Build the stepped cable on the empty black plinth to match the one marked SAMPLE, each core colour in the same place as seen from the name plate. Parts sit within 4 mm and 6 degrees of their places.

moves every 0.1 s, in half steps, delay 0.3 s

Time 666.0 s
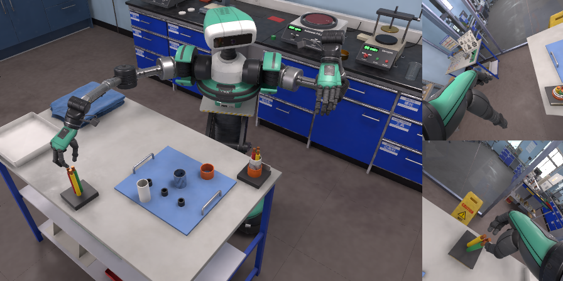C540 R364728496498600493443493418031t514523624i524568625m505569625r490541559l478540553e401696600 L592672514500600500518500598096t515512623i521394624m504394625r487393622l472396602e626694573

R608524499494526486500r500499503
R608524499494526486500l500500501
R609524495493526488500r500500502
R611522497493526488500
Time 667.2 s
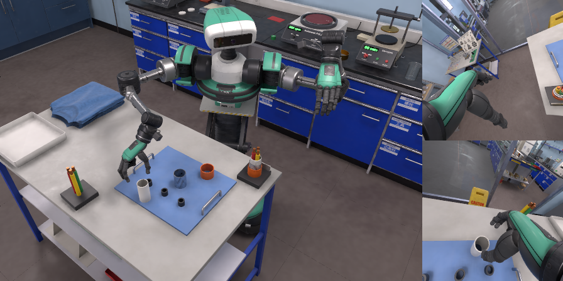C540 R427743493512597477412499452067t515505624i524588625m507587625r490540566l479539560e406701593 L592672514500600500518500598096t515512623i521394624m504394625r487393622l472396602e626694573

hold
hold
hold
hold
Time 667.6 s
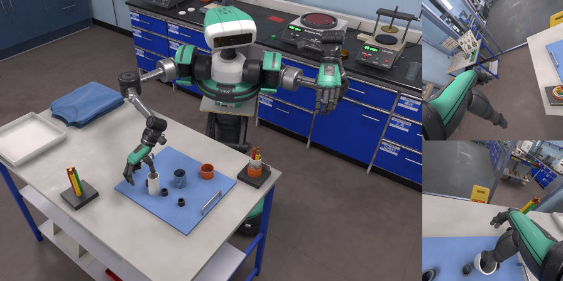C540 R430747493512596477412500453067t515505624i524588625m507587625r490540566l479539560e407702592 L592672514500600500518500598096t515512623i521394624m504394625r487393622l472396602e626694573

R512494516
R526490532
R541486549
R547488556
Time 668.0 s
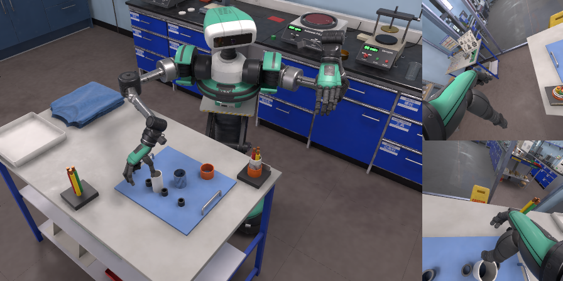C540 R430747492512596477412500453067t515505624i524588625m507587625r490540566l479539560e407702592 L592672514500600500518500598096t515512623i521394624m504394625r487393622l472396602e626694573

R541498549
R528508533
R514512516
R507510506
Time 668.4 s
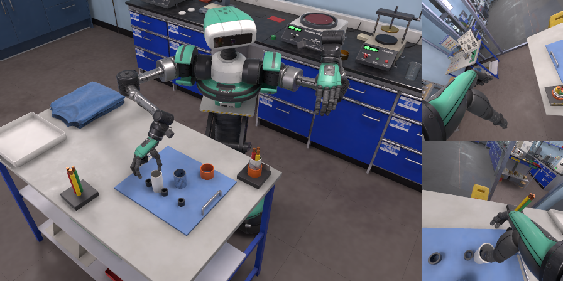C540 R437745501512596476412499453067t515505624i524588625m507587625r490540566l479539560e404701595 L592672514500600500518500598096t515512623i521394624m504394625r487393622l472396602e626694573

R501506502
hold
hold
hold
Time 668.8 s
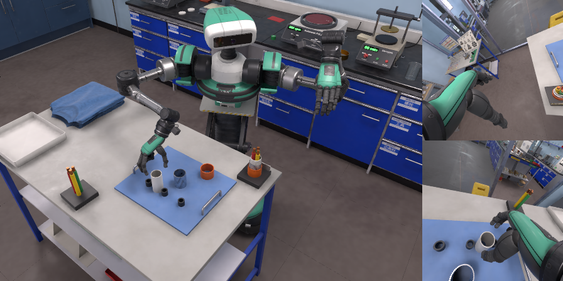C540 R441746506512596476412500453067t515505624i524588625m507587625r490540566l479539560e404701596 L592672514500600500518500598096t515512623i521394624m504394625r487393622l472396602e626694573

R499514498t500506500i500495500m500495500
R499528498
R500534500t500505500i500495500m500495500
R502528501500502500500t500505500i500495500m500495500
R502518501i500495500m500495500
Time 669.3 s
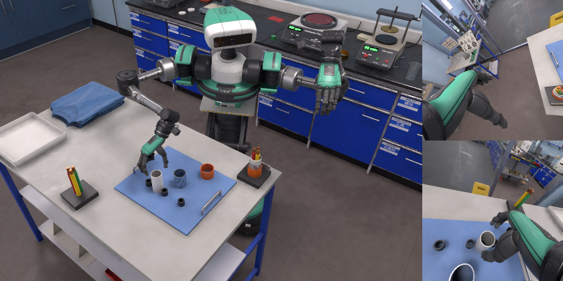C540 R441748506512596477412500453065t515507624i524586625m507586625r490540566l479539560e404702595 L592672514500600500518500598096t515512623i521394624m504394625r487393622l472396602e626694573

R500508500t500504500i500495500m500495500
Rt500504500i500495500m500495500
R498502501t500504500i500495500m500495500
R500502500t500504500i500495500m500495500
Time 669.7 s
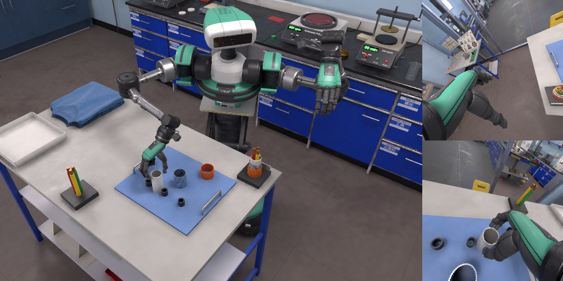C540 R441754505512597477411500453051t515514624i524579625m506579626r490540566l479539560e404704595 L592672514500600500518500598096t515512623i521394624m504394625r487393622l472396602e626694573

Rt500504500i500495500m500494500
Ri500498499m500498499
Rt501510498i499496499m500496498r500500498l500500498
Rt501517497i499494499m500494498r500500497l501500497
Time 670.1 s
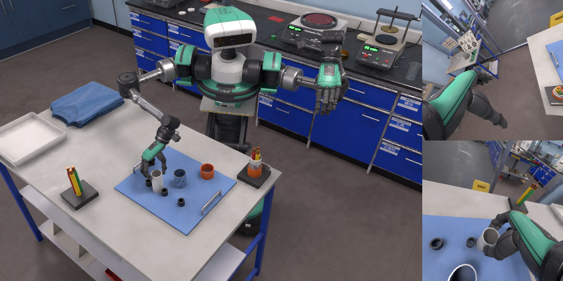C540 R441754505512596477411500454041t515517624i524573626m506573626r490540566l479539560e404704595 L592672514500600500518500598096t515512623i521394624m504394625r487393622l472396602e626694573

Rt501518497i499493499m499492498r500500497
R500496500i499490499m499491498r500500497l501501497
R498482499i499490498m500490497r500500497
R496462501r500500497l500500498
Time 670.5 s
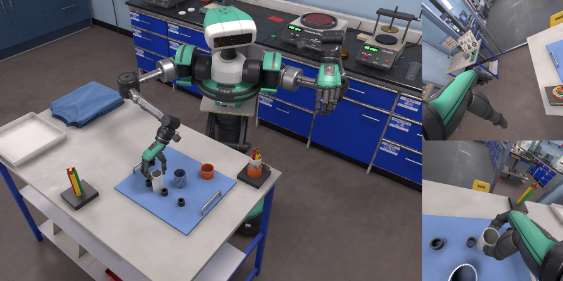C540 R441754505512597477411500454040t515519624i524573625m507573625r490540564l479539558e404704595 L592672514500600500518500598096t515512623i521394624m504394625r487393622l472396602e626694573

R485438500t501517496r500500497l500500498
R472422496
R444422491t501518496r500501497l500501498
R421430486502502501500
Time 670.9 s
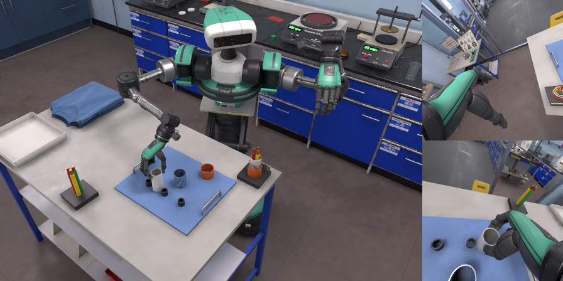C540 R441751505512596477411500454039t515518624i524572625m506572625r490540561l479540555e404703595 L592672514500600500518500598096t515512623i521394624m504394625r487393622l472396602e626694573

R402440486
R398448486m499492498r499501499l500501499
R395454490500502500500
R393454489
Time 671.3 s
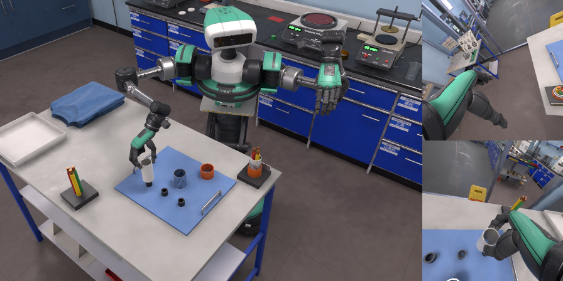C540 R430736504512597477411500454039t515518624i524572625m507572625r490541557l479541552e401698599 L592672514500600500518500598096t515512623i521394624m504394625r487393622l472396602e626694573

R394454487499502502500r500502499
R395456488499504502500
R397454488499504502500
R397454490
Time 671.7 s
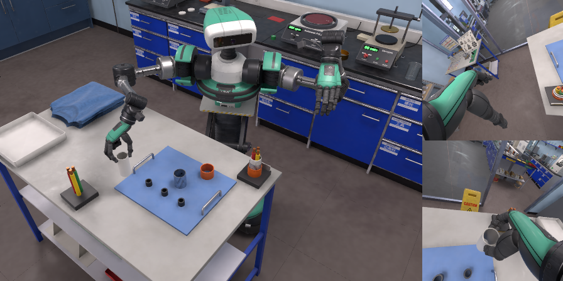C540 R409726501512597478411500455039t515519624i524572625m506572625r490542557l478542552e399696603 L592672514500600500518500598096t515512623i521394624m504394625r487393622l472396602e626694573

R395458488499502502500
R396464486499502502500
R406478489
R419492492499502502500
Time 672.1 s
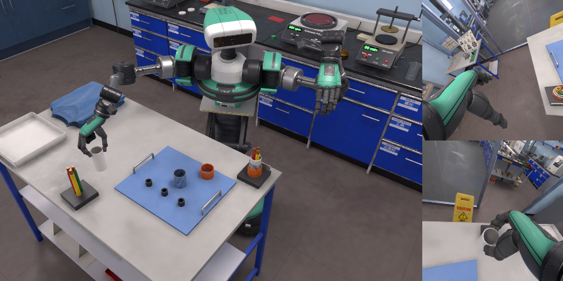C540 R387717499511597478410500457039t515519624i524572625m506572625r490543556l478542551e399693603 L592672514500600500518500598096t515512623i521394624m504394625r487393622l472396602e626694573

R441500494
R462504496
R480506497
R490508497
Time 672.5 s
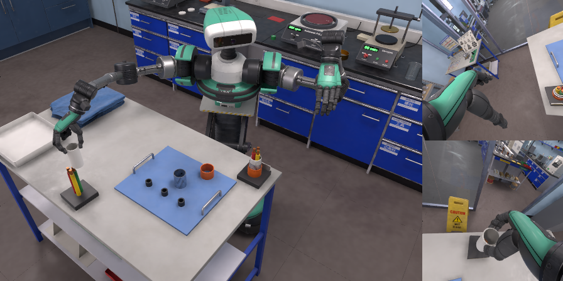C540 R367712497511597478410501457039t515519624i524572625m506572625r490543556l478542551e403691598 L592672514500600500518500598096t515512623i521394624m504394625r487393622l472396602e626694573

hold
hold
hold
hold
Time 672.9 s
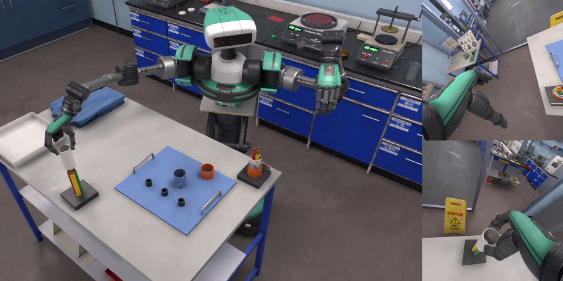C540 R361713496510597478409500458039t515519624i524572625m506572625r490543556l478542551e405691596 L592672514500600500518500598096t515512623i521394624m504394625r487393622l472396602e626694573

R499506502
R498516501499500498500
R498528501
R498536501
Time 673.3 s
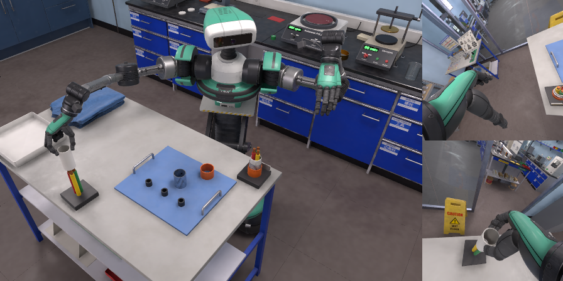C540 R361714496510597478409499458039t515519624i524572625m506572625r490543556l478542551e405691596 L592672514500600500518500598096t515512623i521394624m504394625r487393622l472396602e626694573

R499532502
R502524501
R502520501
R502522501
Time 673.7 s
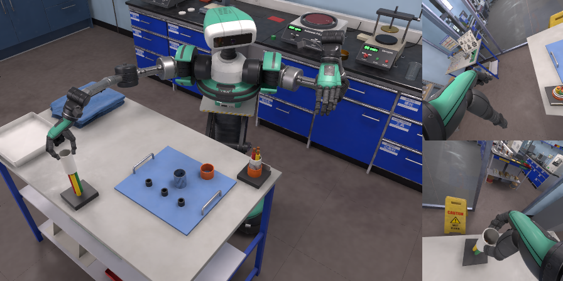C540 R361720496511597477409500458039t515519624i524572625m506572625r490543556l478542551e403693597 L592672514500600500518500598096t515512623i521394624m504394625r487393622l472396602e626694573

R500536500
R500552500
R500560500
R502562501
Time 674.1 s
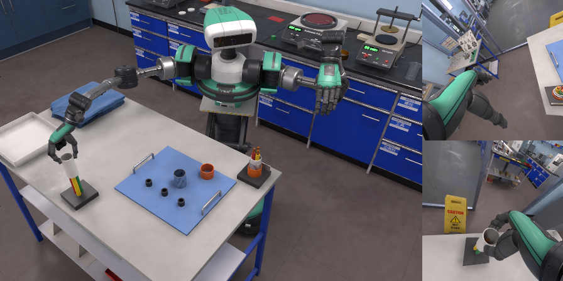C540 R361726496511597477409500458039t515519624i524572625m506572625r490543556l478542551e402696599 L592672514500600500518500598096t515512623i521394624m504394625r487393622l472396602e626694573

R502564501e493516509
R500562500
R498556501
R498550501
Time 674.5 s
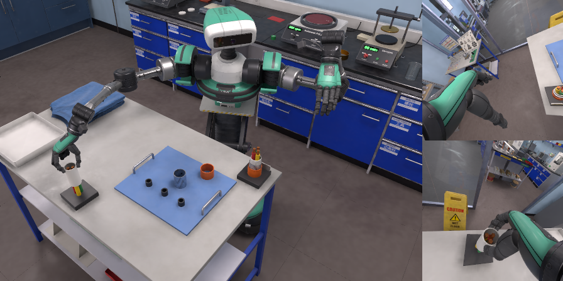C540 R361739496511597477409500458039t515519624i524572625m506572625r490543556l478542551e400701600 L592672514500600500518500598096t515512623i521394624m504394625r487393622l472396602e626694573

R498534501
R499520502
hold
hold
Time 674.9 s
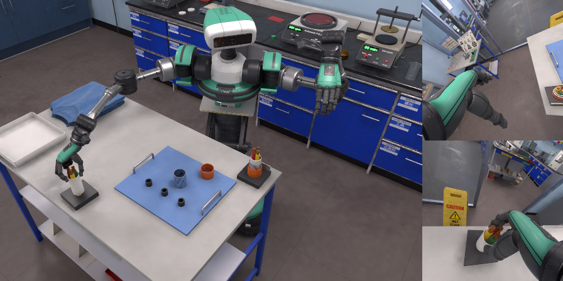C540 R361750496511597477409500458039t515519624i524572625m506572625r490543556l478542551e400704601 L592672514500600500518500598096t515512623i521394624m504394625r487393622l472396602e626694573

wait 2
R500502500t501509499i499495499m500496499
Rt499500500i500499500m500499500
Rt500499500i500501500m500501500
R500496500t500499500i500502500m500502500
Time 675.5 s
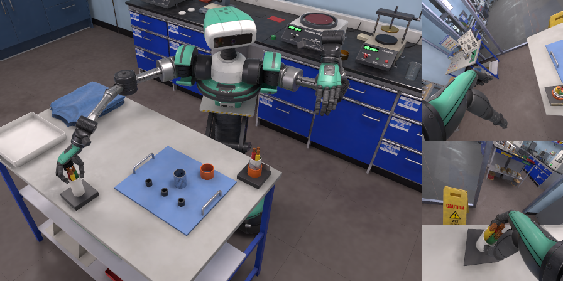C540 R361750496511597477409500458039t515519624i524572625m506573625r490543556l478542551e400704601 L592672514500600500518500598096t515512623i521394624m504394625r487393622l472396602e626694573

R500478500t500499500i500502500m500502500
R500454500t500498500i500503500m500503500
R502428501t500492500i500509500m500509500r500498503l500499502
R504412501t500487500i500513500m500513500r500499503l501497503
R517416505498498499500i500513500m500513500r500498506l500498505
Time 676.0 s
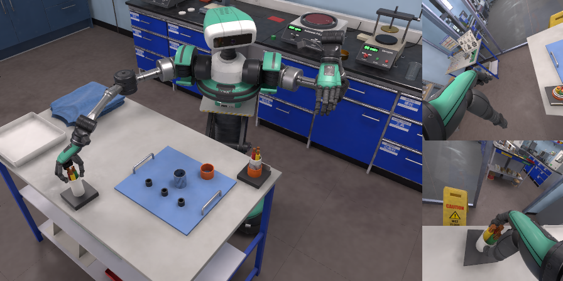C540 R361746496511597477409500458045t515516624i524575625m506576625r490543556l478542551e400703601 L592672514500600500518500598096t515512623i521394624m504394625r487393622l472396602e626694573

R537434508497496497500r500500504l500499503
R563464511495494496500i500503500r500500502l500500502
R586490513493494494500r500500502l501500502
R599510517493492494500r500500502
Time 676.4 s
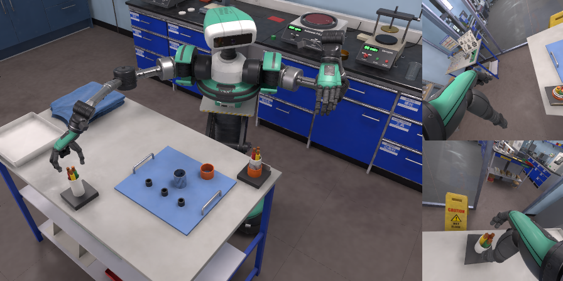C540 R363732497511597476410500457070t514504624i524589626m506589626r490541561l478539556e400698601 L592672514500600500518500598096t515512623i521394624m504394625r487393622l472396602e626694573

R605516519491492493500r500500502l500500502
R607522519491492493500m501500500r500500502l500500502
R607524519491490493500
R607526519492490492500r500499501
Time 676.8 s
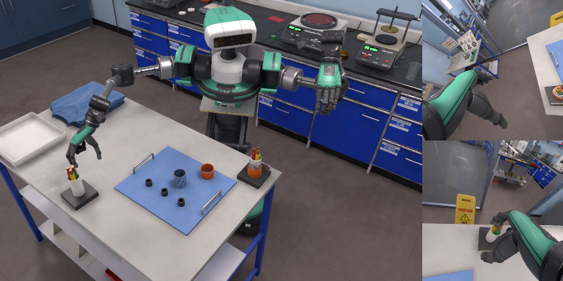C540 R384730500516594471412500452073t514503624i524591626m506591625r490541564l479539558e395699610 L592672514500600500518500598096t515512623i521394624m504394625r487393622l472396602e626694573

R607526517490490491500r500499501
R607526519490490491500
R604526520490488491500e498504508
R604524520491490493500
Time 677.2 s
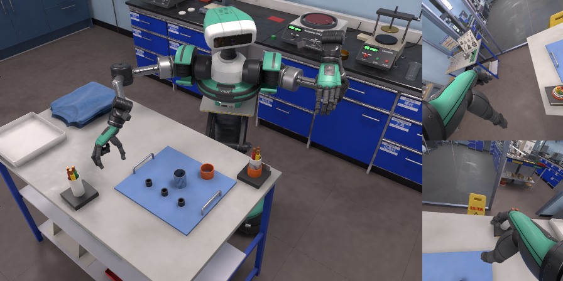C540 R406735503522591466415501447073t514503624i524591626m507591625r490540566l479539560e393702615 L592672514500600500518500598096t515512623i521394624m504394625r487393622l472396602e626694573

R607522519491490493500
R609526520491490493500
R609526520491490493500
R609522520491492493500
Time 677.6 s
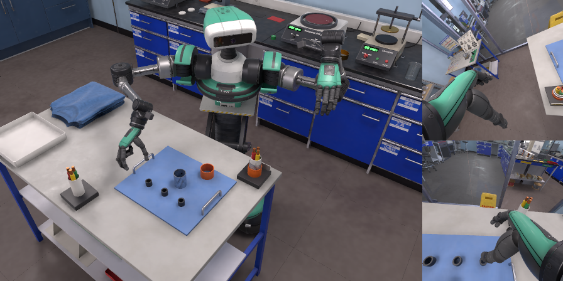C540 R426739506528588462419500442073t514503624i524591626m507591625r490540566l479539560e393703616 L592672514500600500518500598096t515512623i521394624m504394625r487393622l472396602e627694573

R605520519491492493500
R593524515493494494500e518510464
R579528514495494496500e518508464
R556528509e516510473
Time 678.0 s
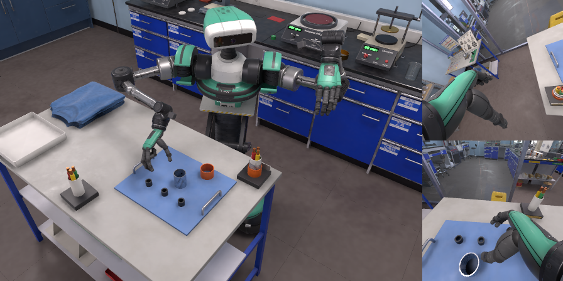C540 R448744510534584458422500437073t514503624i524591626m507591625r490540566l479539560e395706611 L592672514500600500518500598096t515512623i521394624m504394625r487393622l472396602e627694573

R533528507
R516518502
R505516504
hold
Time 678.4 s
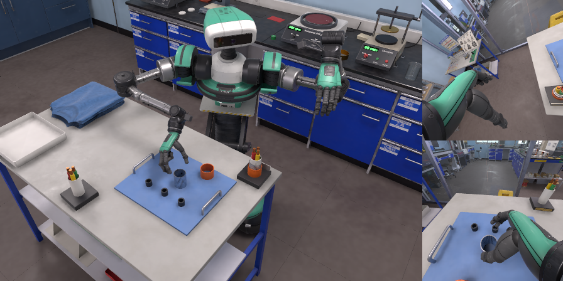C540 R463750512537582456425499434073t514503624i524591626m507591625r490540566l479539560e398708604 L592672514500600500518500598096t515512623i521394624m504394625r487393622l472396602e626694573

hold
hold
R498516501t501503500i500498500m500497500
R494532500t501505500i500496500m500495500
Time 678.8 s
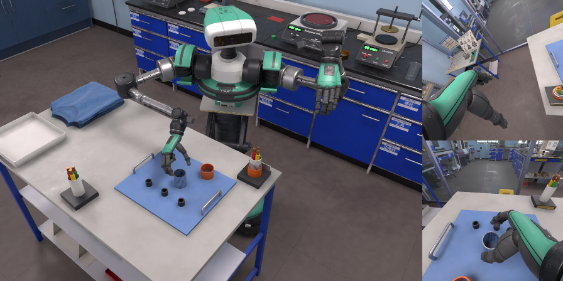C540 R464752513537582456425499434073t514503624i524591626m507591625r490540566l479539560e399709603 L592672514500600500518500598096t515512623i521394624m504394625r487393622l472396602e627694573

R494540500t500505500i500496500
R496534499t500505500i500496500m500495500
R498524499t500505500i500496500m500495500
R498510499t500505500i500496500m500495500
